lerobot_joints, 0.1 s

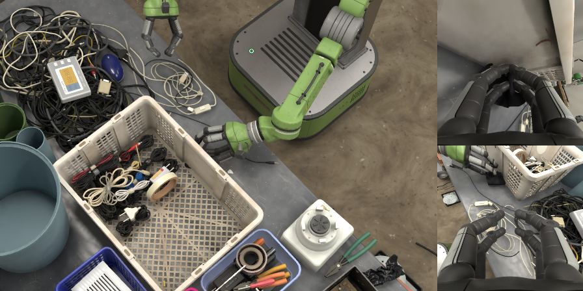R joints 1 -25 73 66 67 -95 58, 577 -57 142, 49 60 -63, 84 -50 18, 16, tips 18 -16 146, 18 16 147, -18 16 147, -18 -17 147. L joints 18 -14 59 42 81 -59 87, 671 205 54, 81 -47 -35, -2 -62 79, 0, tips 18 3 148, 18 -7 149, -18 -6 148, -18 10 148. Torso joints 513. Camera 1145 805 1795, -28 -30 -91, -75 66 1
{"right_j1.pos": 1.5, "right_j2.pos": -25.3, "right_j3.pos": 73.2, "right_j4.pos": 65.8, "right_j5.pos": 67.1, "right_j6.pos": -94.9, "right_j7.pos": 57.7, "right_grip.pos": 13, "right_thumb_x.pos": 18.3, "right_thumb_y.pos": -16.2, "right_thumb_z.pos": 146.5, "right_index_x.pos": 18.4, "right_index_y.pos": 16.0, "right_index_z.pos": 146.7, "right_middle_x.pos": -18.4, "right_middle_y.pos": 16.0, "right_middle_z.pos": 146.6, "right_ring_x.pos": -18.4, "right_ring_y.pos": -16.6, "right_ring_z.pos": 147.1, "left_j1.pos": 18.1, "left_j2.pos": -14.1, "left_j3.pos": 59.2, "left_j4.pos": 42.1, "left_j5.pos": 81.4, "left_j6.pos": -58.6, "left_j7.pos": 86.6, "left_grip.pos": 0, "left_thumb_x.pos": 18.3, "left_thumb_y.pos": 3.1, "left_thumb_z.pos": 147.7, "left_index_x.pos": 18.4, "left_index_y.pos": -6.9, "left_index_z.pos": 148.5, "left_middle_x.pos": -18.4, "left_middle_y.pos": -5.5, "left_middle_z.pos": 147.9, "left_ring_x.pos": -18.4, "left_ring_y.pos": 10.2, "left_ring_z.pos": 147.7, "t1.pos": 513.4}

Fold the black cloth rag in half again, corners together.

{"right_j1.pos": 1.5, "right_j2.pos": -25.3, "right_j3.pos": 73.2, "right_j4.pos": 65.8, "right_j5.pos": 67.1, "right_j6.pos": -94.9, "right_j7.pos": 57.7, "right_grip.pos": 13, "right_thumb_x.pos": 18.3, "right_thumb_y.pos": -16.0, "right_thumb_z.pos": 146.8, "right_index_x.pos": 18.4, "right_index_y.pos": 16.0, "right_index_z.pos": 147.0, "right_middle_x.pos": -18.4, "right_middle_y.pos": 15.9, "right_middle_z.pos": 146.6, "right_ring_x.pos": -18.4, "right_ring_y.pos": -16.4, "right_ring_z.pos": 147.0, "left_j1.pos": 18.9, "left_j2.pos": -13.6, "left_j3.pos": 58.0, "left_j4.pos": 41.6, "left_j5.pos": 83.9, "left_j6.pos": -58.5, "left_j7.pos": 86.3, "left_grip.pos": 0, "left_thumb_x.pos": 18.3, "left_thumb_y.pos": -13.4, "left_thumb_z.pos": 139.0, "left_index_x.pos": 18.4, "left_index_y.pos": 18.4, "left_index_z.pos": 135.1, "left_middle_x.pos": -18.4, "left_middle_y.pos": 18.0, "left_middle_z.pos": 135.0, "left_ring_x.pos": -18.4, "left_ring_y.pos": -12.3, "left_ring_z.pos": 136.3, "t1.pos": 513.4}
